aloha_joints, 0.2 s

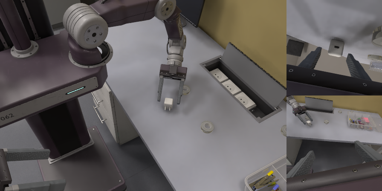R joints 14 28 123 66 65 10, 392 -44 1054, 9 83 -55, 94 11 32, 110. L joints 97 88 72 38 78 14, 188 440 791, 68 -57 -46, 64 77 -1, 70. Torso joints 695. Camera 708 22 1620, -55 31 -77, 49 87 0
[1.693, 1.543, 1.248, 0.666, 1.361, 0.248, 0.64, 0.238, 0.481, 2.139, 1.155, 1.130, 0.179, 1.00, 0.695]

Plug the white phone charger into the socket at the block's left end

[1.694, 1.595, 1.193, 0.667, 1.359, 0.250, 0.64, 0.239, 0.482, 2.139, 1.155, 1.131, 0.178, 1.00, 0.695]
